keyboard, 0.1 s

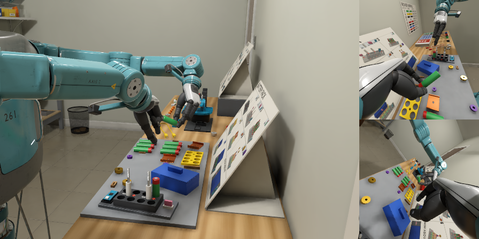R -56 270 779, 28 94 21, 16 -26 95, 14, tips 15 26 124, 15 68 125, 7 44 71. L 1 303 993, -45 86 -23, -46 -1 89, 5, tips 15 -32 124, 16 -60 126, 7 -45 63. Camera 442, 1 28 96, 100 -2 0

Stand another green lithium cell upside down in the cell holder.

R> a1 w8 i2 e1 l1 x1 middle 0 0 1 L> f1 w1 x5
